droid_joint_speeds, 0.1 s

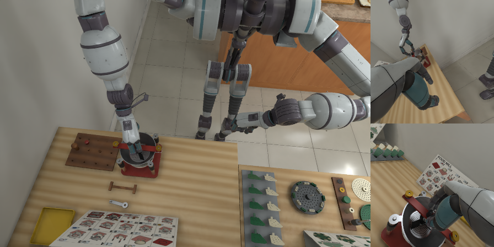R joints -20 135 -20 124 133 19 -15, 524 -445 191, 7 3 -100, 97 25 8, 28, tips 21 34 154, 34 82 155, 10 82 154. L joints 76 52 -75 132 85 -60 -15, 414 23 225, -2 -2 -100, 2 100 -2, 23, tips 21 -28 153, 22 -88 154, 9 -54 93. Torso joints 548. Base. Camera 916 -216 1113, -50 -2 -87, -9 100 3

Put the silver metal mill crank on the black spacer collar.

[0.33, 0.05, -0.08, 0.06, -0.06, -0.23, 0.11, 0.77, 0.000, 0.000, 0.000, 0.000, 0.000, 0.000, 0.000, 0.000, 0.000, 0.00, -0.01, 0.00, -0.01, 0.00, 0.00, 0.00, 0.80, 0.000, 0.000, 0.000, 0.000, 0.000, 0.000, 0.000, 0.000, 0.000, 0.000, 0.000, 0.000, 0.00]
